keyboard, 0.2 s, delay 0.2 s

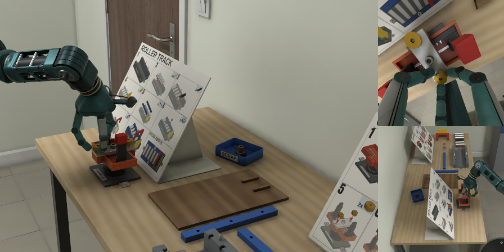R -227 553 1201, 0 100 -1, -53 -1 -84, 30, tips 0 -23 152, 20 12 152, -21 12 153. Base. Camera 646, 0 38 92, 100 -1 0

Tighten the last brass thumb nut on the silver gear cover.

> z2
